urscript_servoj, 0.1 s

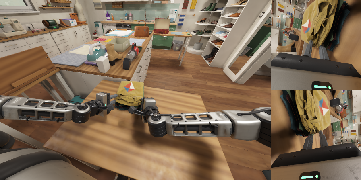R joints 74 11 -110 108 -1 -67 17, 450 103 887, 77 45 -44, 46 8 89, 22. L joints 37 81 -80 133 -25 -44 19, 422 265 885, 89 -16 -43, -45 -8 -89, 22. Torso joints 404. Base. Head 20 42. Camera 119 28 1284, 70 25 -67, 34 -94 0
servoj([1.2870, 0.1992, -1.9256, 1.8843, -0.0220, -1.1761, 0.3021]) # right
rq_move(204) # right
servoj([0.6376, 1.4067, -1.3984, 2.3138, -0.4389, -0.7740, 0.3258]) # left
rq_move(203) # left
set_torso([0.404])
set_base([0.000, 0.000, 0.0000])
set_head([0.3487, 0.7352])

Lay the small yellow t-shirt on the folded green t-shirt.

servoj([1.3218, 0.2515, -1.9345, 1.9782, 0.0261, -1.1769, 0.3089]) # right
servoj([0.6349, 1.4951, -1.3994, 2.3710, -0.3978, -0.7178, 0.3339]) # left
set_torso([0.403])
set_base([0.000, 0.000, -0.0006])
